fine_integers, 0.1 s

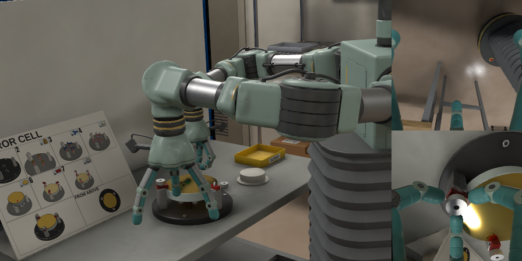R 490 -274 90, 0 0 -100, 23 97 0, 33, tips 0 -25 132, 21 12 132, -22 12 132. L 535 284 213, 0 0 -100, 0 -100 0, 142, tips 0 82 147, 71 -41 147, -71 -41 147. Base. Camera 491 1294 647, 0 -96 -27, -100 2 -6
49031,-27420,8950,3690,31190,-7,3338,0,-2505,13236,2112,1204,13218,-2153,1214,13230,53514,28428,21293,31411,3,-32,14210,0,8200,14657,7110,-4105,14652,-7109,-4104,14653,0,0,0

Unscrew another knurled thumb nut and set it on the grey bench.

49054,-27456,8917,11386,29283,-16,2475,0,-2005,13236,1712,1004,13218,-1753,1014,13230,53512,28407,21319,31411,3,-44,14210,0,8202,14656,7110,-4105,14652,-7110,-4104,14652,-15,-13,3
